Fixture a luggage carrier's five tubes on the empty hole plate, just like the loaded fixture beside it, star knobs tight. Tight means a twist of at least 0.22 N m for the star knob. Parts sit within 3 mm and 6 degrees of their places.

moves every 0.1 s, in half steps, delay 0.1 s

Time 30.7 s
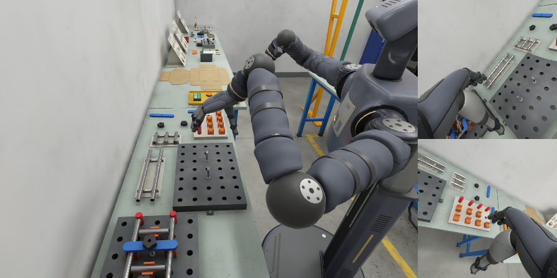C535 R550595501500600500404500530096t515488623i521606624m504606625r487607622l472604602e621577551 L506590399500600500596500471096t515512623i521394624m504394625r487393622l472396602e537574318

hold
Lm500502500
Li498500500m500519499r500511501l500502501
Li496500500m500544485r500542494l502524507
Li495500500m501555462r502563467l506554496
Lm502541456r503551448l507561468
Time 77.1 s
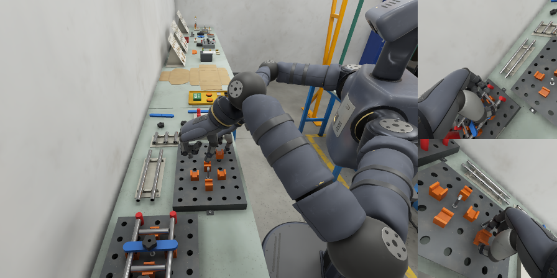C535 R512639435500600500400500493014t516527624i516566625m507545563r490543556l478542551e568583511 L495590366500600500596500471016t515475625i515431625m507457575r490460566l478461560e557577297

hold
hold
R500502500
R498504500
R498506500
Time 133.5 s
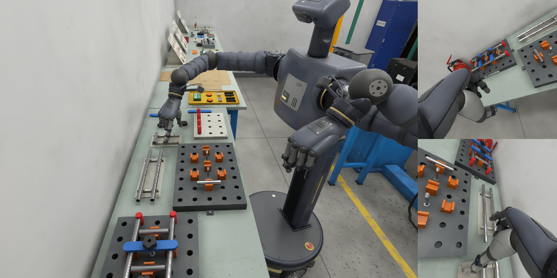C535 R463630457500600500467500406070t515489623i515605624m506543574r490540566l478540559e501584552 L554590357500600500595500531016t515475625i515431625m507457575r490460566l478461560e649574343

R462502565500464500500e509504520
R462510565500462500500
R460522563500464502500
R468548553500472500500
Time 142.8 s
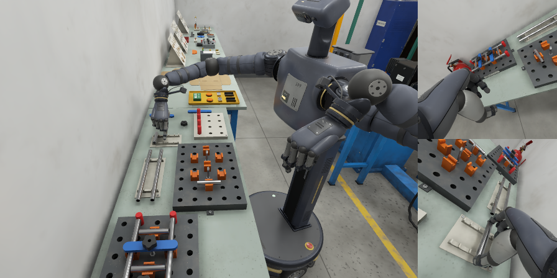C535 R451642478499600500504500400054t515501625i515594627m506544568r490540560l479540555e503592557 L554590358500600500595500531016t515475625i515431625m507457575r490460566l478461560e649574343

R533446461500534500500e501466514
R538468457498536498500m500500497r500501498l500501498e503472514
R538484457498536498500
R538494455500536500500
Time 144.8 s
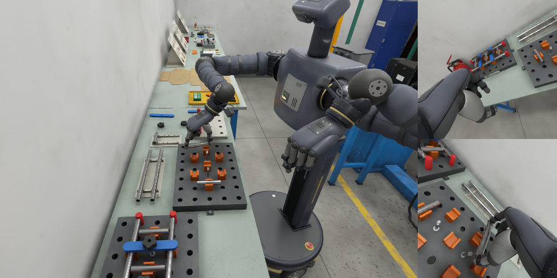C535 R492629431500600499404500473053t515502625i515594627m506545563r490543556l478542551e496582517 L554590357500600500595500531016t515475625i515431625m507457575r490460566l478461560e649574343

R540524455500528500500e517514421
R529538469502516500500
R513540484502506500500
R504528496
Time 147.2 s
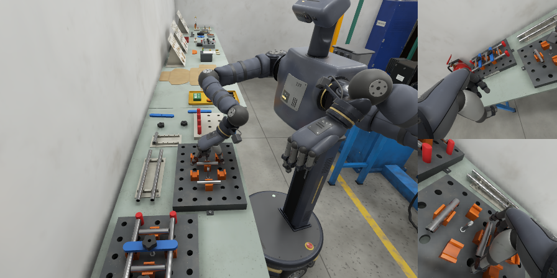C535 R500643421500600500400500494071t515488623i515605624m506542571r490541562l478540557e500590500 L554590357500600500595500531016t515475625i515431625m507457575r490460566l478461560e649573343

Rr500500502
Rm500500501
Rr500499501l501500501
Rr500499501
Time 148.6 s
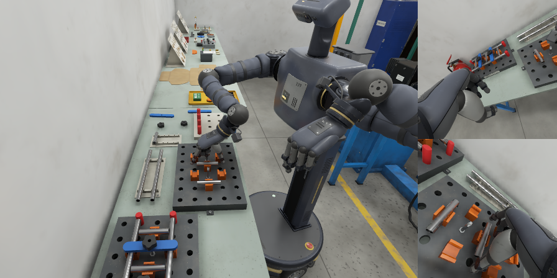C535 R500641421500600500400500494072t515488623i515606624m506543574r490540566l479539560e500589500 L554590357500600500595500531016t515475625i515431625m507457575r490460566l478461560e649573343

R456452540500476500500
R450470548500468500500
R450486548500464500500
R452496544500462500500
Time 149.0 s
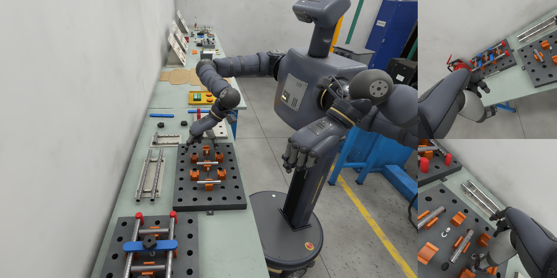C535 R492630428500600500402499478070t515489623i515604624m506543574r490540566l479539560e496582513 L554590357500600500595500530016t515475625i515431625m507457575r490460566l478461560e649573343

R452500542500464500500
R454500544500464500500
R452500544500464500500
R452500544500464500500
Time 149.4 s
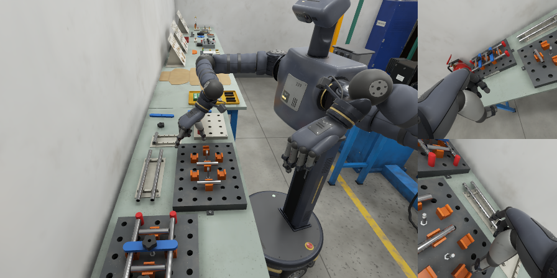C535 R482630438500600500412500452070t515489623i515604624m506543574r490540566l479539560e496582531 L554590357500600500595500531016t515475625i515431625m507457575r490460566l478461560e649573343

R452500544500464498500e512494562
R452500544500464500500e514494561
R452500544500464500500e514498553
R452500544500464500500e513504540
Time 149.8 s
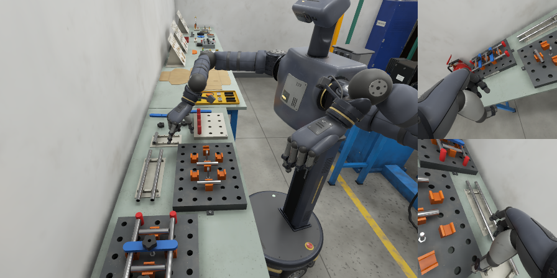C535 R471630448500600500429500430070t515489623i515605624m506543574r490540566l479539560e498581545 L554590357500600500595500531016t515475625i515431625m507457575r490460566l478461560e649573343

R452500544500464500500e511502532
R452500544500462500500
R452500544498462500500
R452500542500464500500
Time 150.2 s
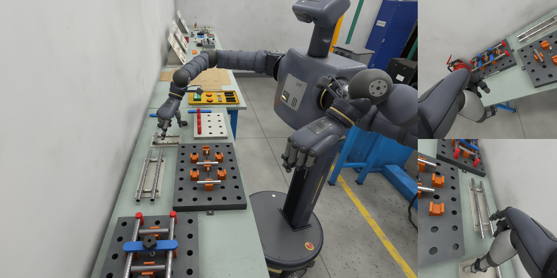C535 R461630457500600500451500413070t515489623i515605624m506543574r490540566l479539560e501582553 L554590358500600500595500531016t515475625i515431625m507457575r490460566l478461560e649573343

R452500542500464502500
R454502542500462500500
R452504544500462500500
R452510544500464500500
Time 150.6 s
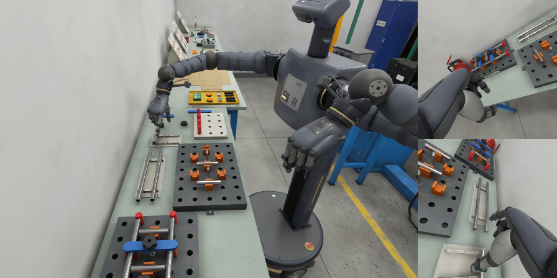C535 R450630467500600500476500403070t515489623i515605624m506543574r490540566l479539560e501585554 L554590357500600500595500531016t515475625i515431625m507457575r490460566l478461560e649573343

R454522542502464502500
R459546537502470502500
R469566529500480500500
R481564517500490500500
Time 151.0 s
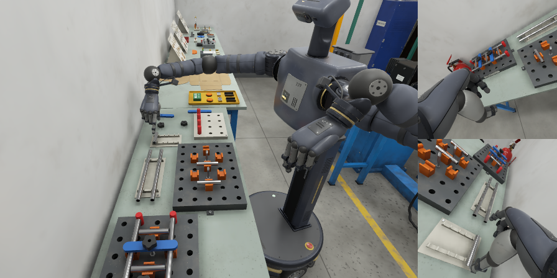C535 R440635475500600500501500400070t515489623i515605624m506543574r490540566l479539560e499589547 L554590358500600500595500531016t515475625i515431625m507457575r490460566l478461560e649573343

R492550508e498514488
R498528502
hold
hold
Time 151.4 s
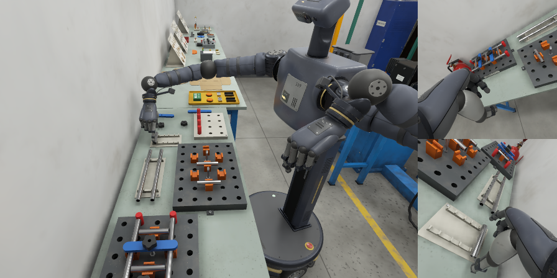C535 R438646478500600500506500400070t515489623i515605624m506543574r490540566l479539560e499593543 L554590358500600500595500531016t515475625i515431625m507457575r490460566l478461560e649574343

hold
hold
hold
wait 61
R500516502500498500500
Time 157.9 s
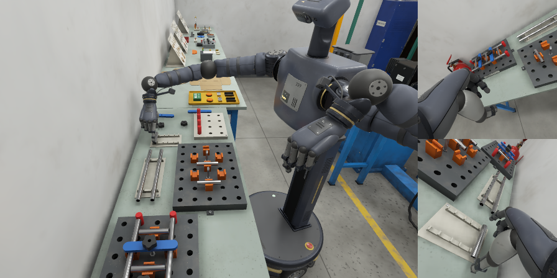C535 R438646478500600500506500400070t515489623i515605624m506543574r490540566l479539560e499593543 L554590357500600500595500531016t515475625i515431625m507457575r490460566l478461560e649574343

R500530502t500502501i500498501
R502530500
R500520500
R500508500
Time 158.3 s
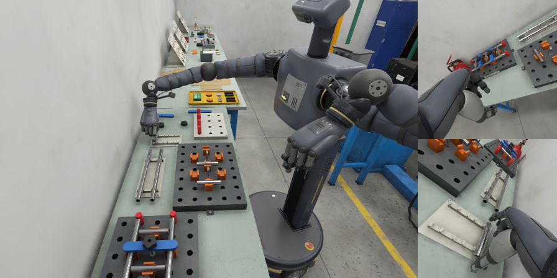C535 R438652478500600500507500400068t515490624i515603625m506543574r490540566l479539560e499595543 L554590357500600500595500531016t515475625i515431625m507457575r490460566l478461560e649574343

hold
Rt500505501i500494501
Ri500493501
Rt500505500i500494500
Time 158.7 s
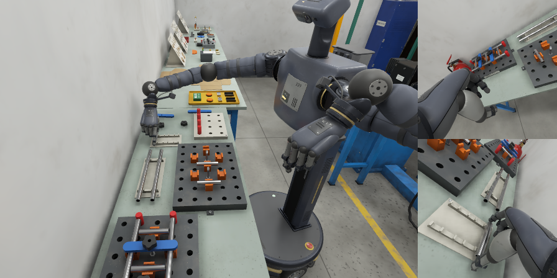C535 R438652478500600500507500400063t515494625i515599625m506543574r490540566l479539560e499596542 L554590357500600500595500531016t515475625i515431625m507457575r490460566l478461560e649574343

Rt500503500i500496500
Rt500503500i500496500
Rt500503500i500495500
Rt500503500
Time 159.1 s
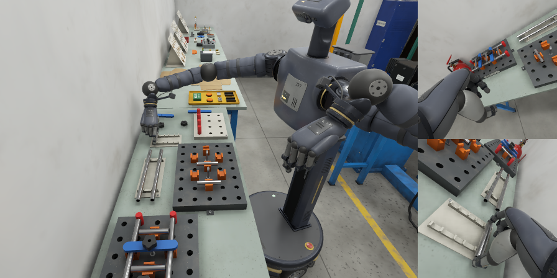C535 R438652478500600500507500400056t515498625i515593625m506543574r490540566l479539560e499596542 L554590357500600500595500531016t515475625i515431625m507457575r490460566l478461560e649574343

Rt500502500
Rt500508501i500493501m500500498r500500498l500501498
R500500500t500514501i501487501m500500497r500500497l501500497
R500496500t500515501i501486501m500500497l501501497
R500476500t500515501i501485500m500500497r500500497l501501497
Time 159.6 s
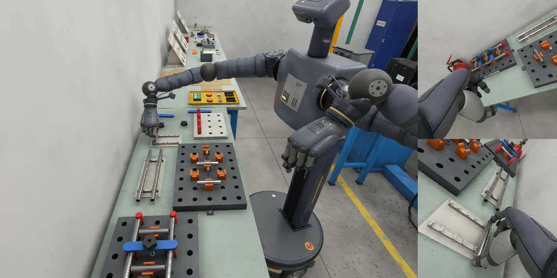C535 R438652478500600500507500400054t515499625i515591626m506543572r490540564l479539558e499596542 L554590357500600500595500531016t515475625i515431625m507457575r490460566l478461560e649574343

R502450500m500500497r500500497
R512424494500506500500m500500497l500500498
R522412489500514500500t501515501m500500497r500500497l500500498
R533424483500524500500e510458548
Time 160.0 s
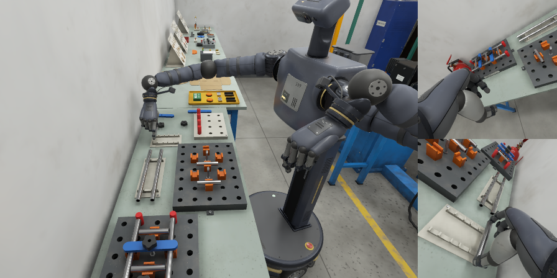C535 R439643477500600500505500400053t515499625i515591625m506544569r490540561l479540555e499592545 L554590357500600500595500531016t515475625i515431625m507457575r490460566l478461560e649574343

R541446479500534500500m500500497r500501497l500501498e514464553
R545470478500536500500
R545484478500536498500
R545494476500538498500m500501498r500501499l500501498
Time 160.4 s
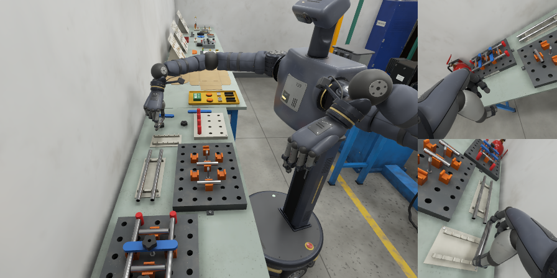C535 R447630473499600500483500402053t515499625i515591625m506544565r490541558l478541553e502585556 L555590357500600500595500531016t515475625i515431625m507457575r490460566l478461560e649574343

R547498476500538500500
R549500476498536500500
R549498476498536500500m500501499r499501499
R547498476500538498500
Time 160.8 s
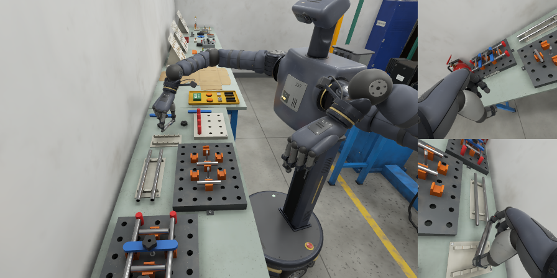C535 R457629468499600500456500410054t515499625i515591625m506545563r490542557l478542551e504582561 L554590357500600500595500531016t515475625i515431625m507457575r490460566l478461560e648574343

R547500476500538498500
R547500474500536500500
R547500474500536500500
R547500474500538500500e487494472
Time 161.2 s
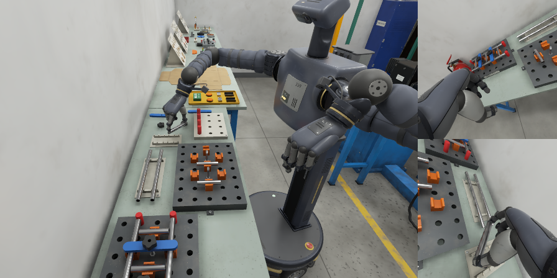C535 R468629463500600500433500426054t515499625i515591625m506545563r490542556l478542551e503580559 L554590357500600500595500531016t515475625i515431625m507457575r490460566l478461560e648574343

R547500476500538498500e485494465
R547500476500536498500e484494457
R547500476500536500500
R545500474500538500500
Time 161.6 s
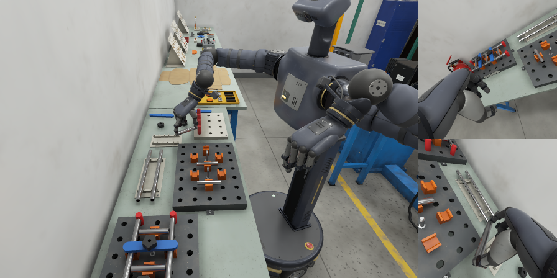C535 R478629457500600500415500447054t515499625i515591625m506545563r490542556l478542551e500579552 L554590358500600500595500530016t515475625i515431625m507457575r490460566l478461560e649573343

R547500474500538500500
R547502476502536500500
R547504476502536500500
R551514474500534498500
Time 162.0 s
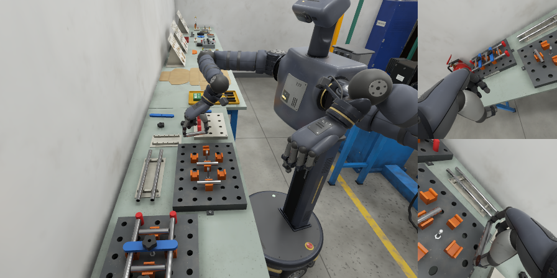C535 R488629452500600500404500473054t515499625i515591625m506545563r490542556l478542551e497580539 L554590357500600500595500531016t515475625i515431625m507457575r490460566l478461560e649573343

R551524474500528500500e495514430
R535536481500518500500e498514452
R518540491e501522478
R506528498
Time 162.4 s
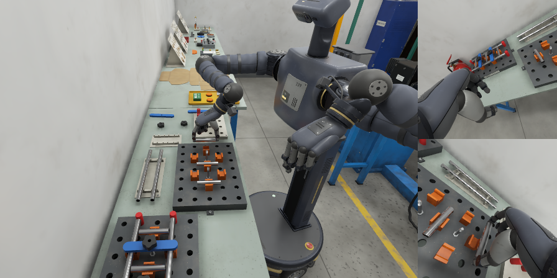C535 R498634447500600500400500493054t515499625i515591625m506545563r490542556l478542551e495583525 L554590357500600500595500531016t515475625i515431625m507457575r490460566l478461560e649573343

hold
hold
hold
R498508500
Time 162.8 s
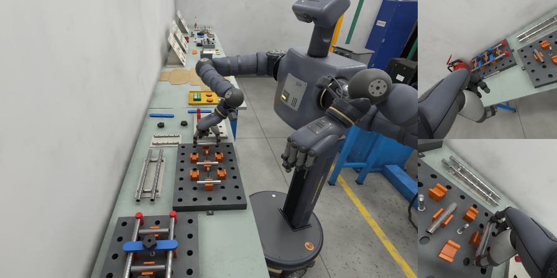C535 R498638446500600500400500493054t515499625i515591625m506545563r490542556l478542551e496585524 L554590358500600500595500530016t515475625i515431625m507457575r490460566l478461560e649573343

R496518500
R496520502
R498516500
R500514500t502515501i500486500r500501500
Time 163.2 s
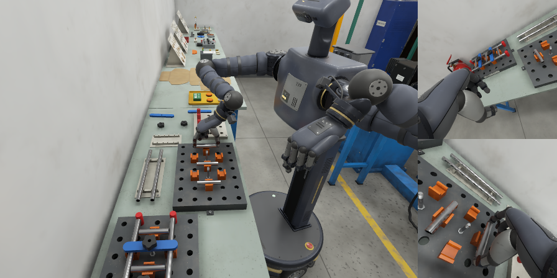C535 R498641446500600500400500493054t515499625i515591625m506545563r490542556l478542551e496587524 L554590357500600500595500531016t515475625i515431625m507457575r490460566l478461560e649573343

R502510500t502511501i500489501
R500506500t500504500i500496500
Rt499499500i501501500r500499500
Rt499498500i501502500
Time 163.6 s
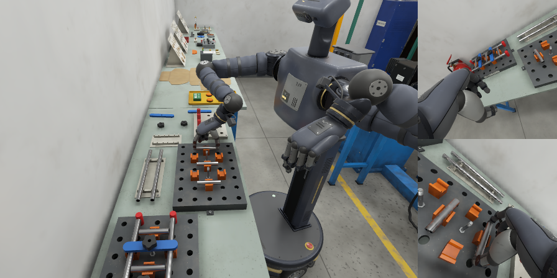C535 R498643446500600500400500493055t516499625i515591626m506545563r490543556l478542551e496588524 L554590357500600500595500531016t515475625i515431625m507457575r490460566l478461560e649573343

Rt499497500i500503500
Rt500496500i500504500
Rt500492499i500512499m500499505r500500503l500498504
Rm500498507r500499504l500499503
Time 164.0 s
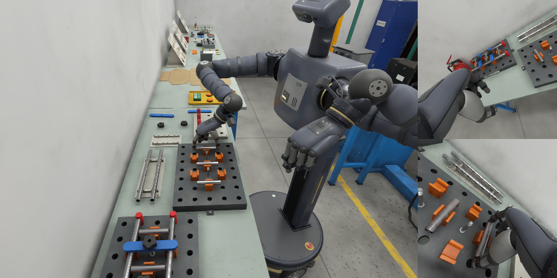C535 R498643446500600500400500493062t515494624i516596625m506545563r490542556l478542551e496588524 L554590357500600500595500531016t515475625i515431625m507457575r490460566l478461560e649573343

Rt500496499m500498507r500499507l501498506
Rm500500506l501500503
Rt500499500m500500505r500499504l500500503
Rr500500502l500500502
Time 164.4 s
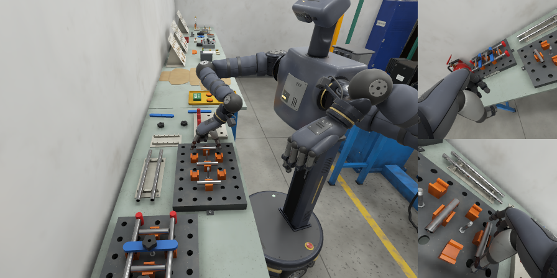C535 R498643446500600500400500493071t515489623i516605624m506543572r490541563l479540557e496588524 L554590357500600500595500531016t515475625i515431625m507457575r490460566l478461560e649573343

Rr500500502
hold
Rl501500501
hold
hold
hold
hold
Rl500499501
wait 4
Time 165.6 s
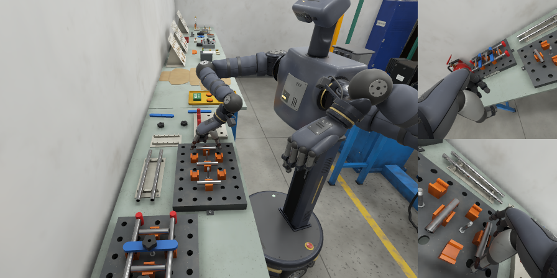C535 R498643446500600500400500493072t515488623i516605624m506543574r490540566l479539560e496588524 L554590357500600500595500531016t515475625i515431625m507457575r490460566l478461560e649573343

R500494500 L494500502
R498468500 L466500511502502500500
R490444502t500508501i499491501 L433500520504506500500
R458440502498500500500t500516501i499482501e497462518 L409504527504508500500
R426452505496502500500t500515501e499466530 L397506530504510502500
